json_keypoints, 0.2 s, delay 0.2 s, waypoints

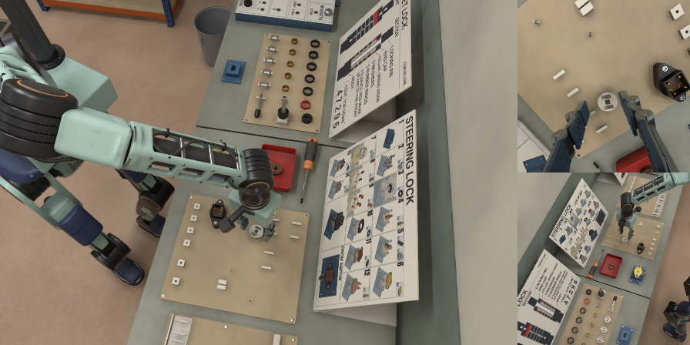R 582 54 863, 0 0 -100, -100 -1 0, 50. Base. Camera 762 -244 1768, -24 42 -87, 87 50 0
{"arm": {"points": [581.6, 54.0, 983.0, 616.9, 54.2, 863.1, 546.7, 53.7, 862.9]}, "base": [0.0, 0.0, 0.000]}

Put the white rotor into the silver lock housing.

{"arm": {"points": [580.1, 58.0, 978.1, 613.7, 54.4, 858.1, 546.9, 61.7, 858.0]}, "base": [0.0, 0.2, 0.000]}
